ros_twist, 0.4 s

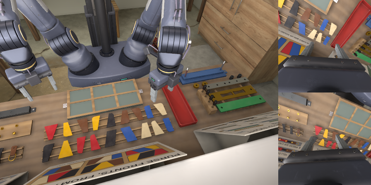R 383 -267 196, 0 0 -100, -39 92 0, 75. L 482 150 185, 0 0 -100, -39 92 1, 75. Camera 847 -46 674, -61 18 -77, 26 97 2

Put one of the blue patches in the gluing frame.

right_twist: {linear: {x: 0.030, y: -0.021, z: -0.020}, angular: {x: 0.02, y: -0.01, z: 0.65}}
right_gripper: {position: 0.075}
left_twist: {linear: {x: 0.023, y: 0.015, z: -0.059}, angular: {x: -0.02, y: 0.00, z: 0.66}}
left_gripper: {position: 0.075}
